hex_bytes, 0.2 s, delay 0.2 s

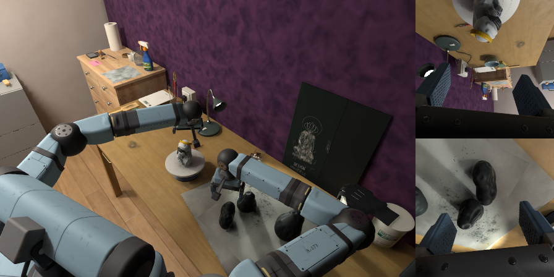R 56 776 636, 1 100 0, -96 1 27, 94. L -105 638 868, -20 82 54, -97 -11 -19, 94. Camera 969, -2 63 78, 100 2 0

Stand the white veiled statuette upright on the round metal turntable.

done
